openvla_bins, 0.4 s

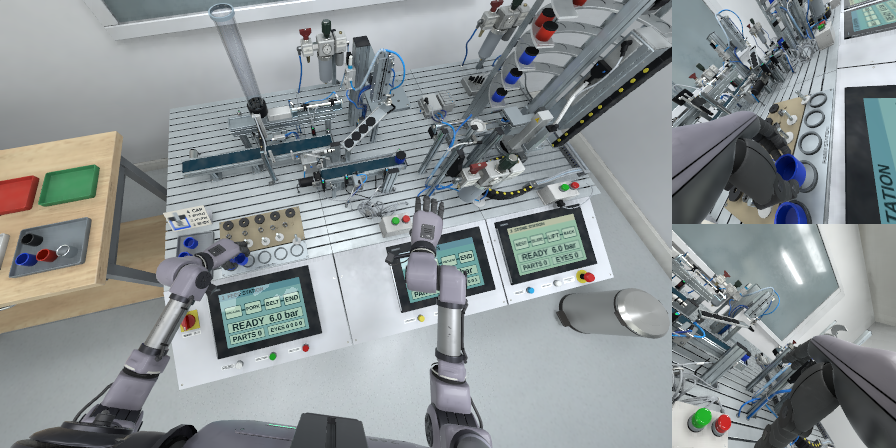R 255 -18 731, 27 -21 94, 11 -96 -24, 96, tips 15 -12 123, 26 105 124, 5 106 125, -16 106 122, -40 102 103. L -336 123 823, 2 34 94, -60 75 -26, 33, tips 14 -25 124, 23 -72 125, 5 -73 125, -12 -43 55, -28 -40 51. Base. Camera 886, 0 -36 -93

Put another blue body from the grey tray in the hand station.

128 128 128 128 128 128 255 128 128 128 128 128 128 128 128 128 128 128 128 128 128 128 133 130 139 128 128 128 47 128 128 128 128 128 128 128 128 128 128 128 128 128 128 128 128 128 128
